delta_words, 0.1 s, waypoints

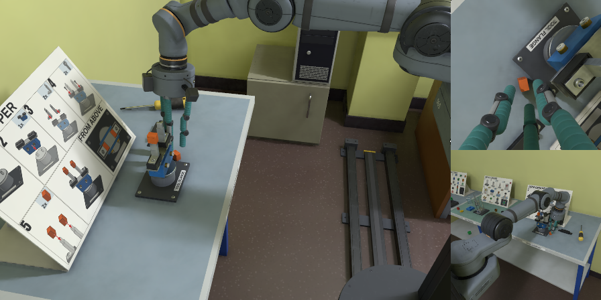R -137 687 802, -7 97 -23, -22 -24 -94, 32. Base. Camera 733, 0 67 75, 100 1 0

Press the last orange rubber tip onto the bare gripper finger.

R down 18 near 4 tipaway 0 B500501500
